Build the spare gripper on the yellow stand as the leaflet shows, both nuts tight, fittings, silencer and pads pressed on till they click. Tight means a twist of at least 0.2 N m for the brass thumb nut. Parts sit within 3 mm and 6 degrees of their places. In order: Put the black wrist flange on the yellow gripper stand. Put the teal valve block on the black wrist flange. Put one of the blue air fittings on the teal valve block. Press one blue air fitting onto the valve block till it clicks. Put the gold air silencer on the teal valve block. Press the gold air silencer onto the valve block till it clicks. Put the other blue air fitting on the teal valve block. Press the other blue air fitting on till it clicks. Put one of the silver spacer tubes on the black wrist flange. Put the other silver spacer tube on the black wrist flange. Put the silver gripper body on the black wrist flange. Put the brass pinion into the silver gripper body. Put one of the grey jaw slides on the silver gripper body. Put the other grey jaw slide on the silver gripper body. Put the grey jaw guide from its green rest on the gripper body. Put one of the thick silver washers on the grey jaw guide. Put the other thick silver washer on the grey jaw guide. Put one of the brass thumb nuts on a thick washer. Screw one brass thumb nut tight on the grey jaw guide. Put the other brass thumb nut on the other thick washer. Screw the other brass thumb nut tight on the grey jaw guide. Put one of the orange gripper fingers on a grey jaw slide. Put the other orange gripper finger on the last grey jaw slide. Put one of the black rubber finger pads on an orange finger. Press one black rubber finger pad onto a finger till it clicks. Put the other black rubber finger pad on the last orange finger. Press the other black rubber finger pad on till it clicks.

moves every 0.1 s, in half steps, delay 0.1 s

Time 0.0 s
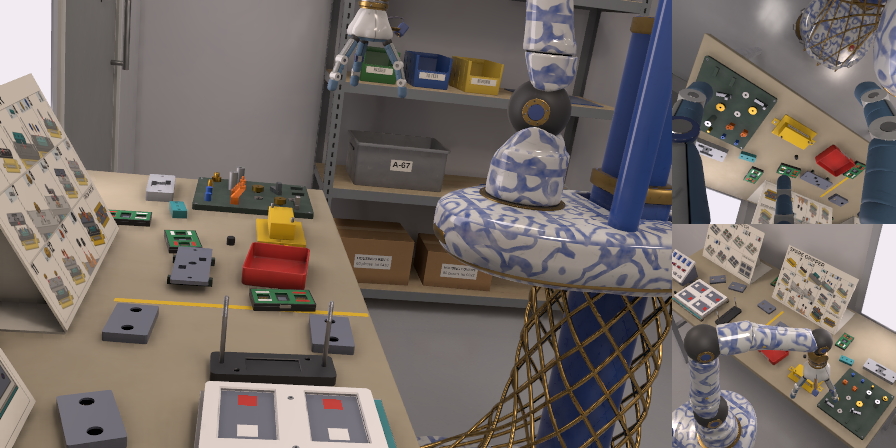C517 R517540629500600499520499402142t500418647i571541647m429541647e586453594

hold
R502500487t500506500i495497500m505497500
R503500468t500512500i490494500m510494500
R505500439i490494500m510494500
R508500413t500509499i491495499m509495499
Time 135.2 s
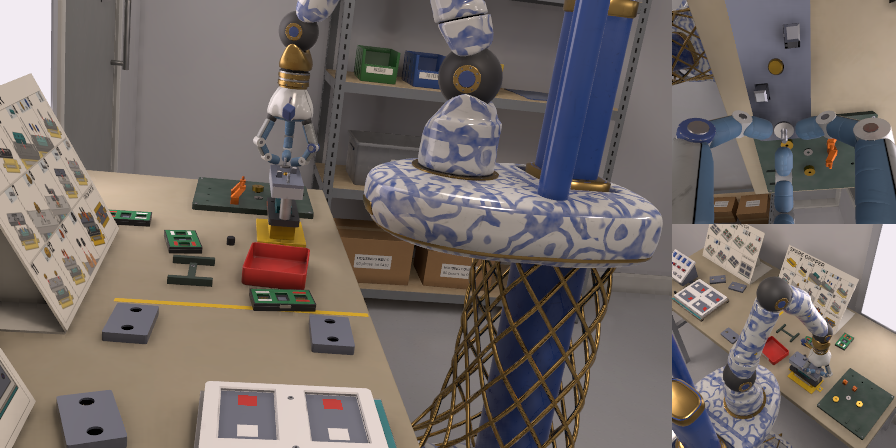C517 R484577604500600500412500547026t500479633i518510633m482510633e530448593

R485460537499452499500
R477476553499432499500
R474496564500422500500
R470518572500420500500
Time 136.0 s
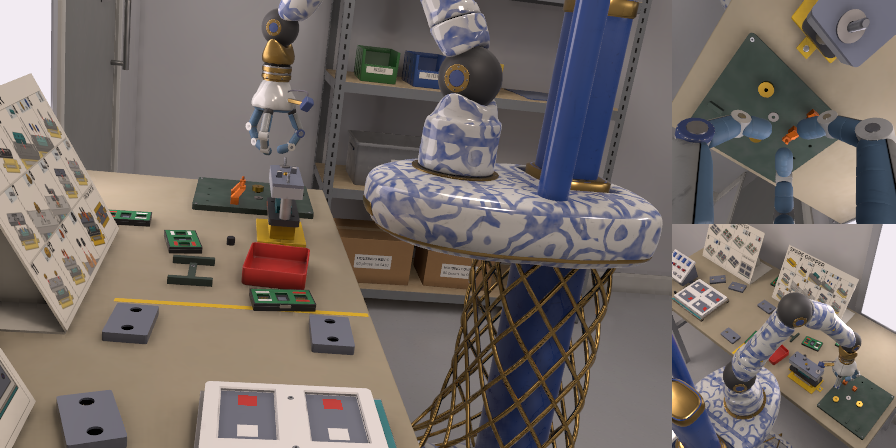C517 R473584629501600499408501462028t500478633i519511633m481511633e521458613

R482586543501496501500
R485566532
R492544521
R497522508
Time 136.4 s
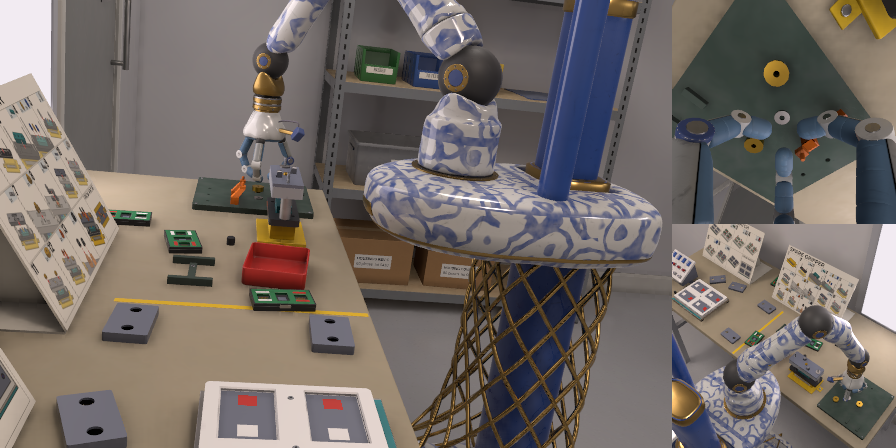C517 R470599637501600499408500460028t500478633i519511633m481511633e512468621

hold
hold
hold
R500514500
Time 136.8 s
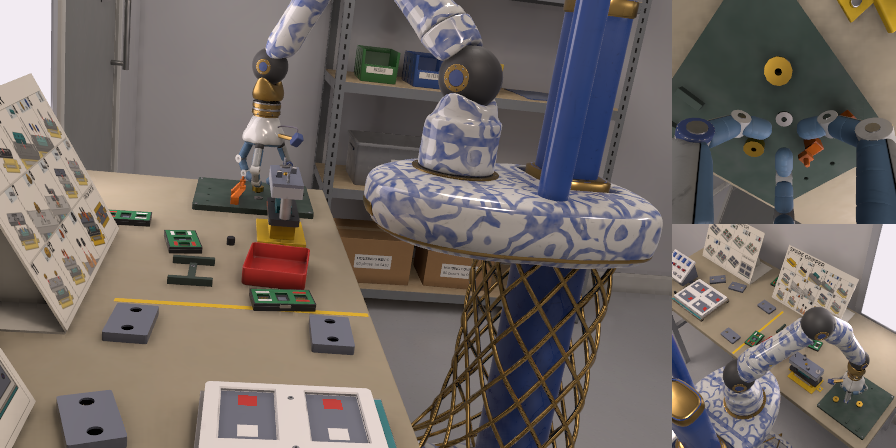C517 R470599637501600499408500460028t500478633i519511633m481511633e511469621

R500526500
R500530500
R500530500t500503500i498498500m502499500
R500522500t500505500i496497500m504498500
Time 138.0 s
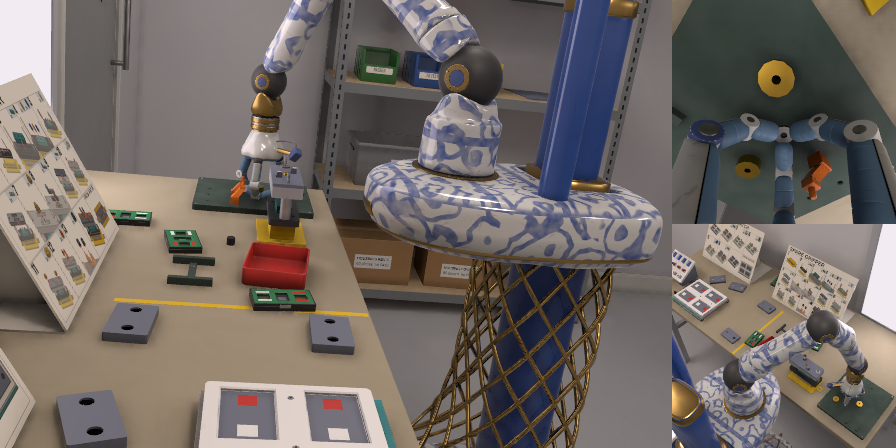C517 R469605637501600499408500460014t500485632i513507633m487507633e508473623

R500436500
R500412500t500503498m504497497
R503404497
R505404490
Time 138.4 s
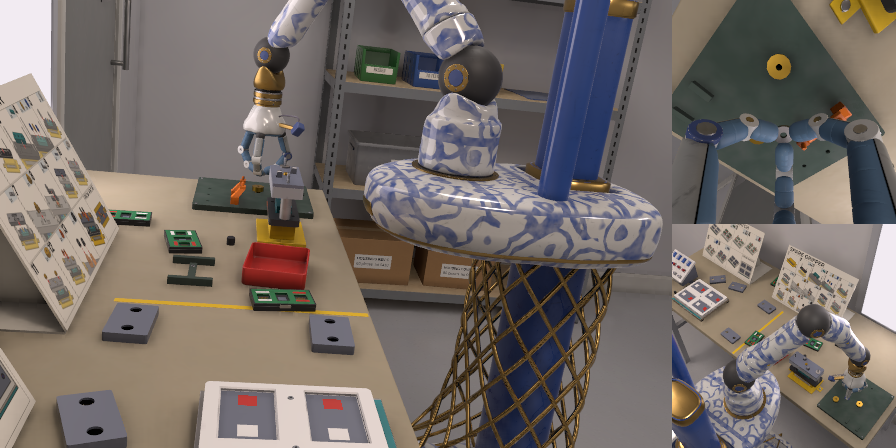C517 R470586637500600500408500460014t500485633i513507633m487507633e517462618

R509408471
R514422447
R520446426
R523472412499498499500
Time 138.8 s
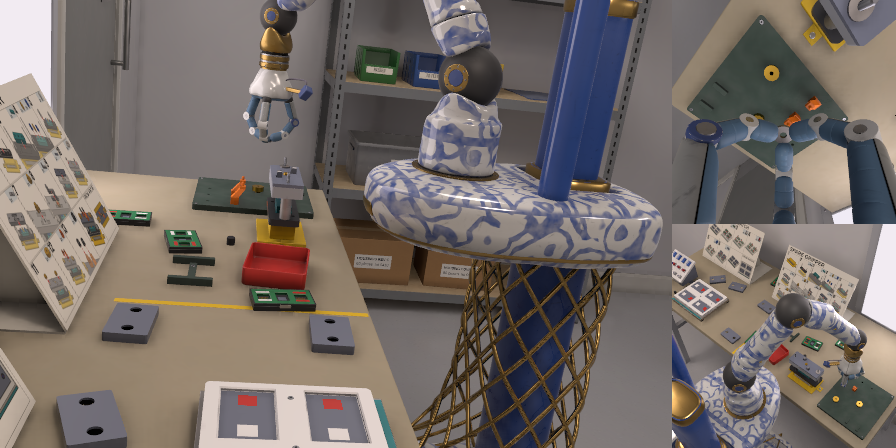C517 R473572626500600500408500460014t500485633i513507633m487507632e528452608

R525490405
R527496401499498499500
R527500401
R525500402
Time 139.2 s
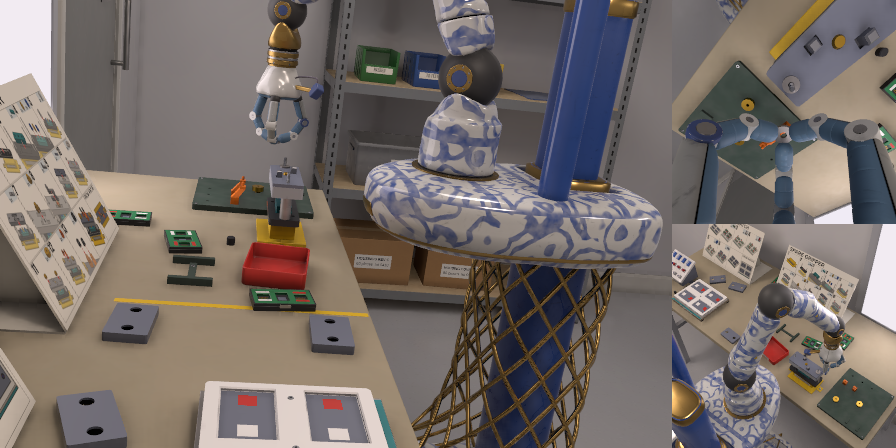C517 R479571602500600500409500459014t500485633i513507633m487507632e533447597

R527502404497498497500
R527506404
R525508405
R524512409i495498496m503496497
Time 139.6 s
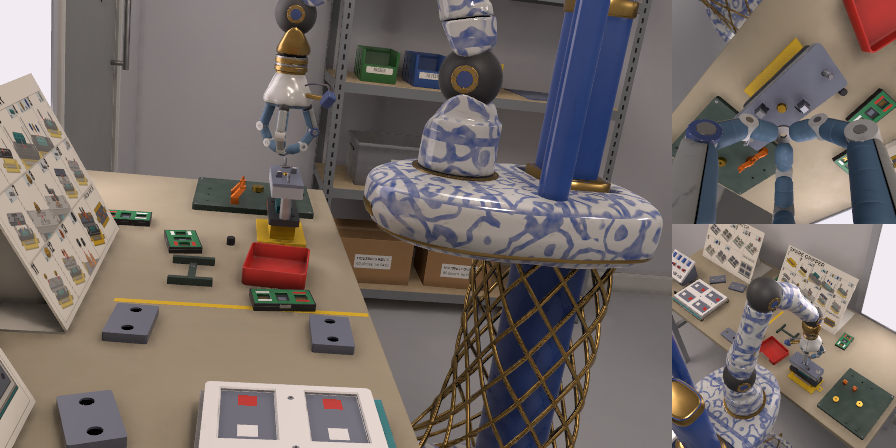C517 R485572584502600500409501458014t500485633i513507633m487507632e535446590

R518512430
R512508457
R505504479
R502502493
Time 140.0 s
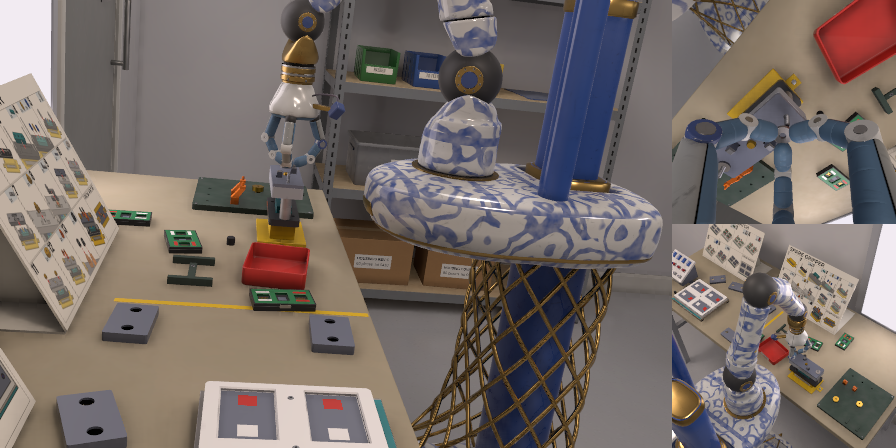C517 R488574573502600500409501458014t500485633i512507632m486507633e534446587

hold
hold
R500504500
R499510499501500501500i497498498
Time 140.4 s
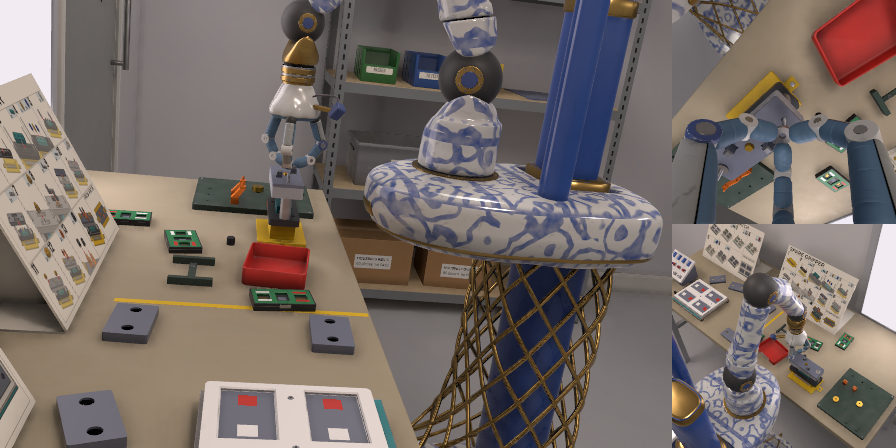C517 R488574573502600499409501458014t500485633i512507632m486506633e534446587

R499510499
R500508500
R500508500
R500508500t500503498i498498499m503498498
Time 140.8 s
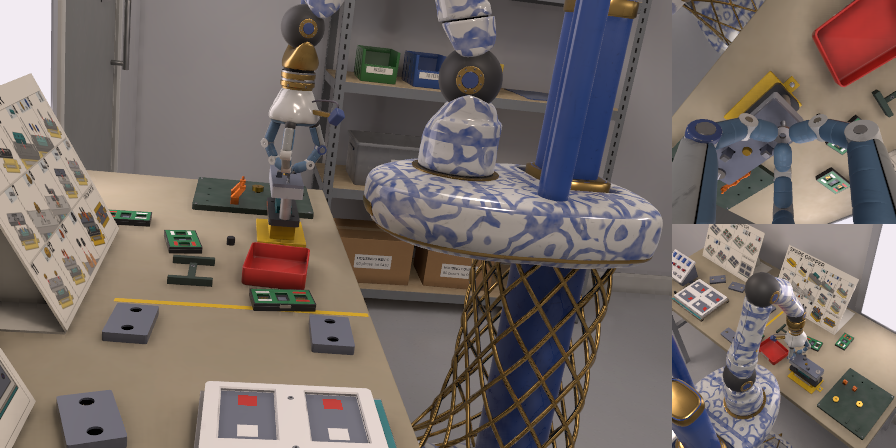C517 R488576573501600500409501458014t500485633i512507632m486506632e532447587

R500506500
R500504500
hold
hold
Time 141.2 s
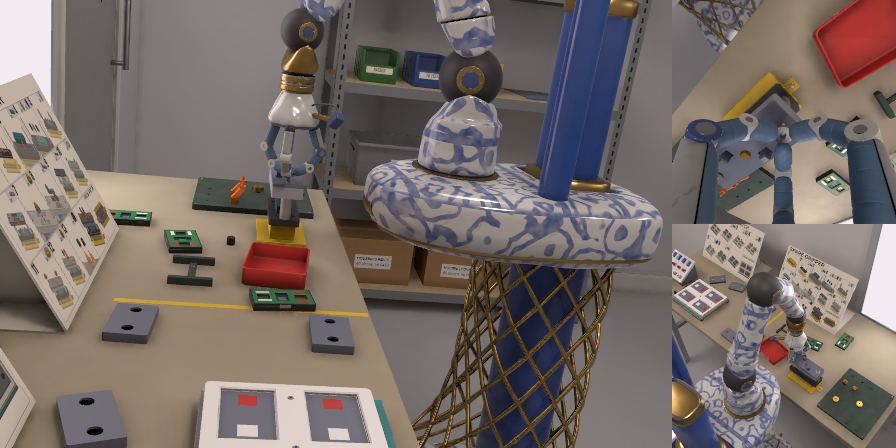C517 R488577573501600500409501458014t500485633i512507633m487507632e531447587

hold
R500508500
R501516501499500501500
R500516503
R499512501
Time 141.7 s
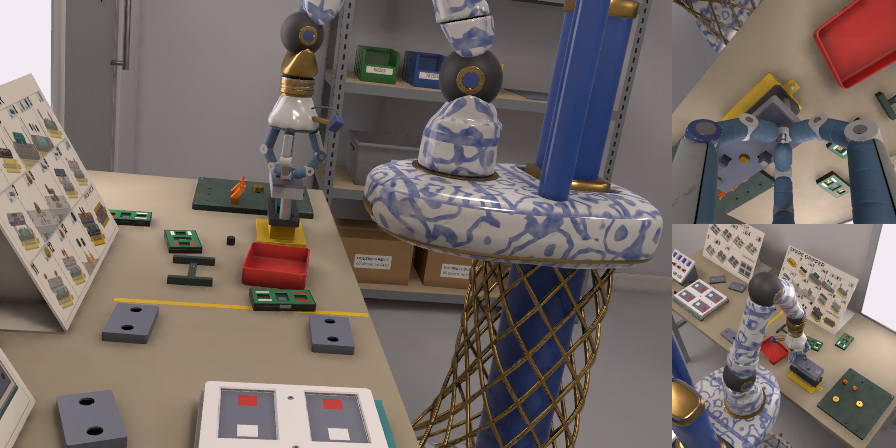C517 R488580573501600499409500458014t500485632i513507633m487507632e529448587

R500506500
hold
hold
Rt500502499m502498499
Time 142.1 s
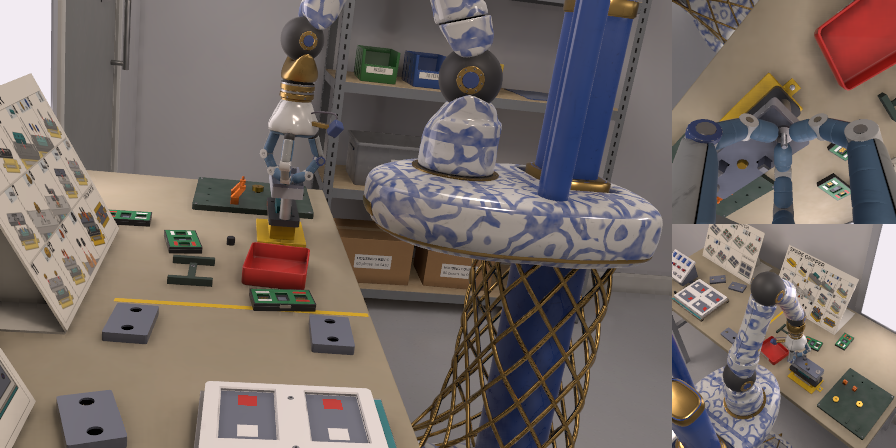C517 R488581573501600499409500458014t500485632i513507633m487507632e528448587

Rt500501500i499499500m501499500
Rt500499500i501500500m499500500
Rt500498500i501501500m499501500
Rt500497500i502501500m498501500
Rt500495500i505503500m496503500
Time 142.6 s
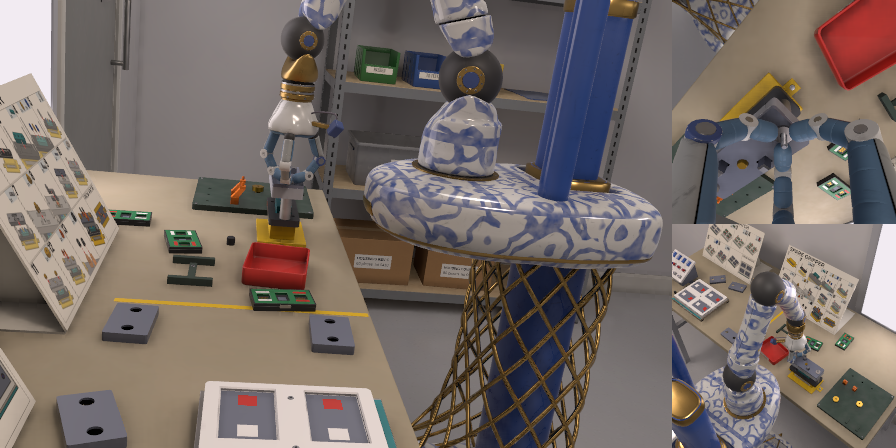C517 R488581573501600499409500458016t500483633i514507633m486507633e528448587

Ri505503500m496503500
hold
hold
hold
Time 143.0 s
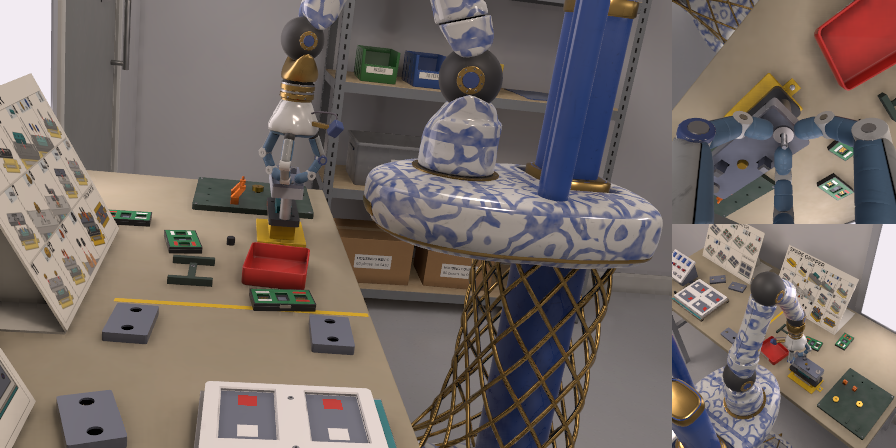C517 R488581573501600499409500458025t500479632i518510633m482510633e528448587

R500496500
R500478500
R500458500
R501450501
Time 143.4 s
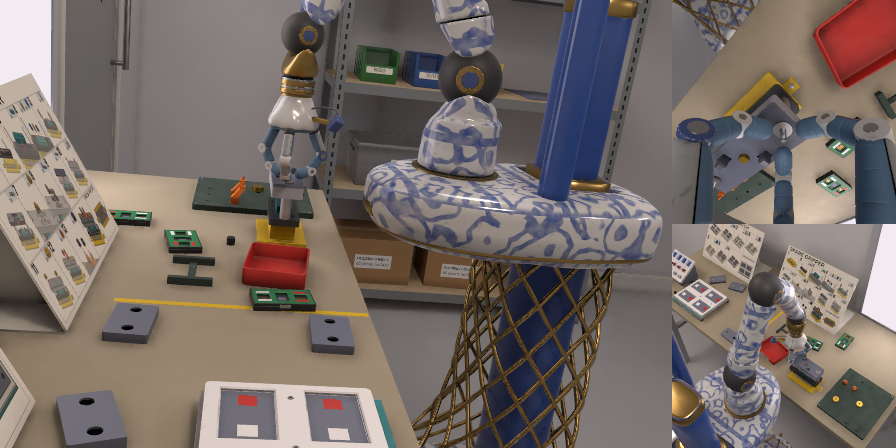C517 R488574573500600499409500458026t500479632i518510633m482510633e533446587

R500454500
R500472500
hold
hold
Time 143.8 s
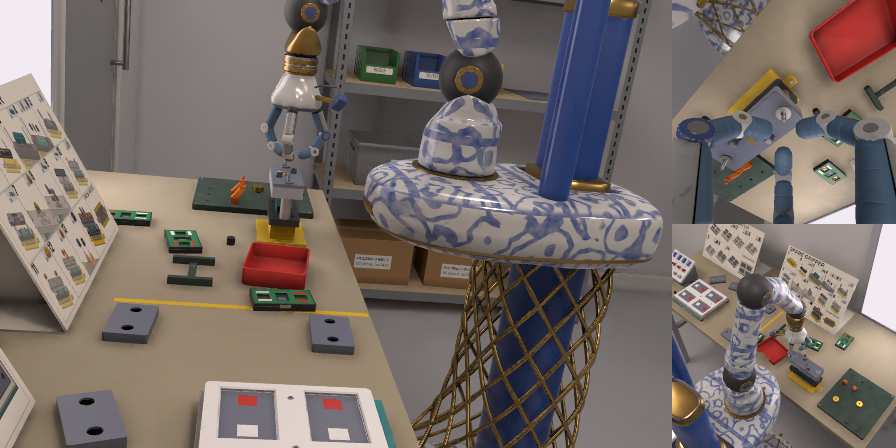C517 R488569573500600499409500458026t500479632i518510633m482510633e539444586

R500500500
Rt500499500m500501500
Rt500493506i506504506m494504506
Rt500478513i522513514m478513514
Rt500454516i538522516m462522516
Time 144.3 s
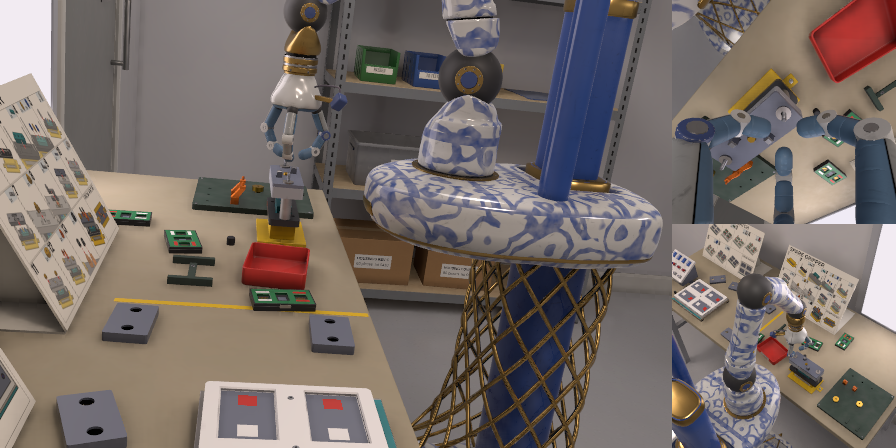C517 R488569573501600499409500458041t500472639i525514639m475514639e539444586

Rt500450509i545526508m455526508
Ri531518501m469518501
Rt500480497i519511497m481511497
Ri507504498
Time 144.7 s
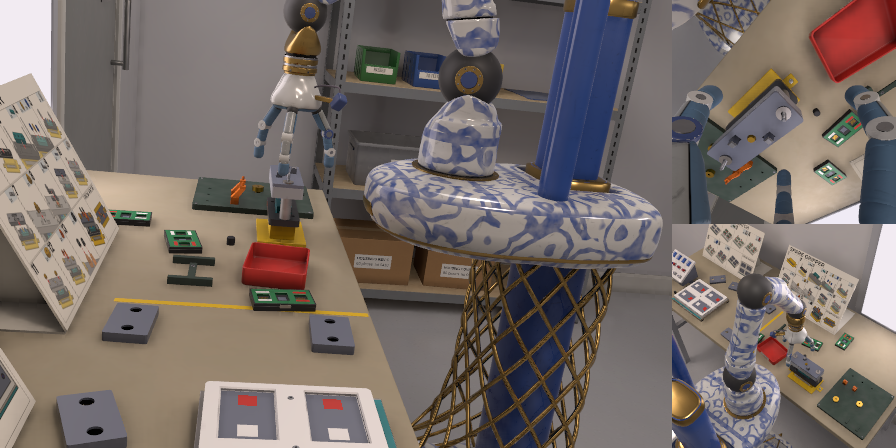C517 R488569573501600499409500458142t500420648i569540648m431540647e539444586

hold
R500500503t500504499i498499499m502499499
R499500517500496500500t500511500i493496500m508496500
R497500535500490500500t500513500i491495500m510494500
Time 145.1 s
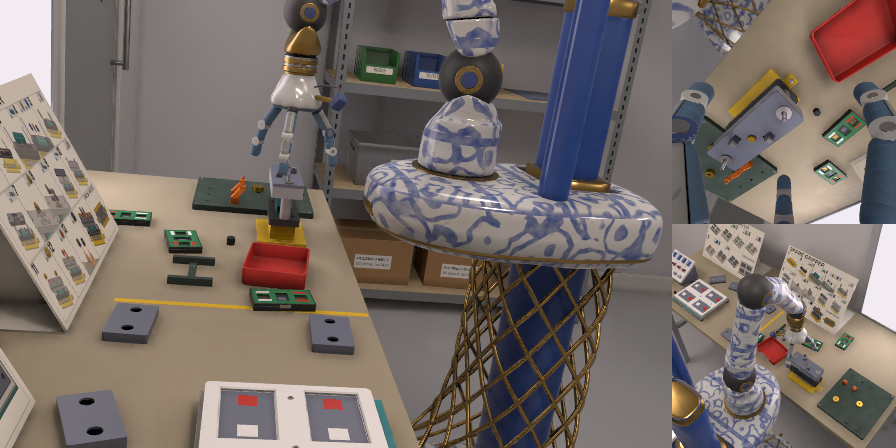C517 R487570575501600499410500456135t500426647i566538647m434538647e539444587

R493498565500484500500t500511500i490495500m510494500
R491498589500478500500t500507500i491495500m509494500
R490500600501474499500t500504500i491495500m509495500
R490500603503474500500t500504500i491495500m510495500
